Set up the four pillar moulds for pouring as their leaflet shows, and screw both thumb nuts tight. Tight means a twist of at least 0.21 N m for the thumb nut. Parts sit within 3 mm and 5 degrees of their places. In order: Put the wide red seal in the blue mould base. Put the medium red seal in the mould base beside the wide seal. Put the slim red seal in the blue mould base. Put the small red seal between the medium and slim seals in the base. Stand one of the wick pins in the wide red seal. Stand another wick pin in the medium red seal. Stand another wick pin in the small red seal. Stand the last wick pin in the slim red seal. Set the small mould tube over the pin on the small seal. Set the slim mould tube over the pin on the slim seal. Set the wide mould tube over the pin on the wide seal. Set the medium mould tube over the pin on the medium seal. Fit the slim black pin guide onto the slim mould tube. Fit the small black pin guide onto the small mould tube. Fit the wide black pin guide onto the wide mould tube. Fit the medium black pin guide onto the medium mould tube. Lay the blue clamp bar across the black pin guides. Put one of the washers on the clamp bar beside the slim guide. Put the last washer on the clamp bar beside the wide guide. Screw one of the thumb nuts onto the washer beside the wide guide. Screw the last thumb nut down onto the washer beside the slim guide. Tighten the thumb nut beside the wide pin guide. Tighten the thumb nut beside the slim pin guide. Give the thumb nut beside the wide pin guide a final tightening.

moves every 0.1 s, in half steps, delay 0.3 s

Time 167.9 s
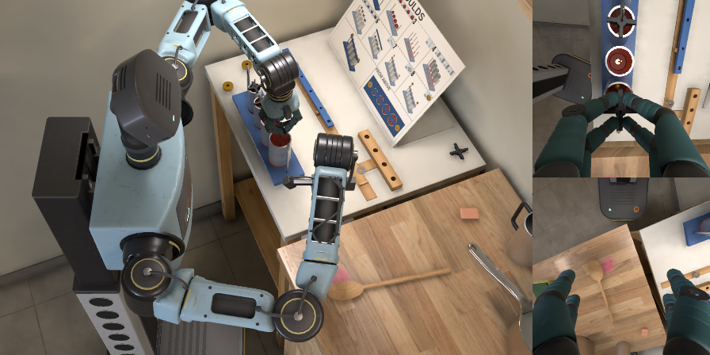C558 R530825432500600500500500600112t519434631i519566631m481566631r481434631e512800364 L508846504504600509592493539001t518508631i519490631m481490630r481508631e463800561

L500506498500502500500
L502516498
L502526498
L500532500500502500500
L498536500
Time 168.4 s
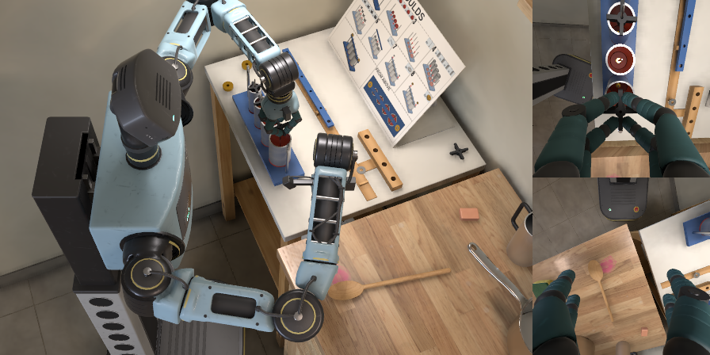C558 R530825432500600500500500600112t519434631i519566631m481566631r481434631e512800364 L508847504504600508592493538001t518508631i519490631m481490630r481508631e463800561

L498540500
L496542497
L496540497
L496528497
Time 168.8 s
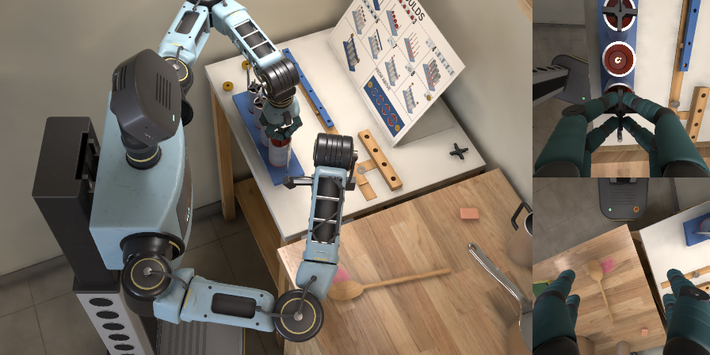C558 R530825432500600500500500600112t519434631i519566631m481566631r481434631e512800364 L509852504504600508593493537001t518508631i519490631m481490630r481508631e463801561

hold
hold
hold
hold
